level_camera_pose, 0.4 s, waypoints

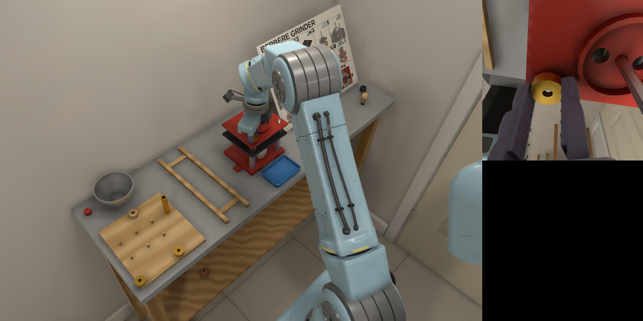R 39 753 789, 0 100 0, 39 0 92, 25. Base. Camera 1705, 0 74 67, 100 0 0
R510688447500600500539500592025 B500500500

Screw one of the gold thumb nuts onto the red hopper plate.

R512688445500600500596500528000
